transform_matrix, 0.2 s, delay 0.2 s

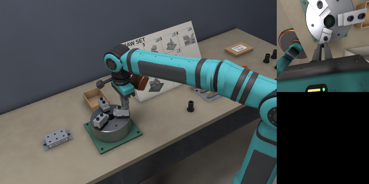R 560 72 146, 0 0 -100, 96 -28 0, 11. Camera -68 611 858, 56 -55 -62, -74 -67 -7
matrix: 0.282 0.960 0.001 0.560 0.960 -0.282 -0.003 0.072 -0.002 0.002 -1.000 0.146; gripper: 0.011

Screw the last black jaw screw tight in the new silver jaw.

matrix: 0.704 0.710 -0.001 0.560 0.710 -0.704 -0.004 0.073 -0.003 0.002 -1.000 0.146; gripper: 0.026
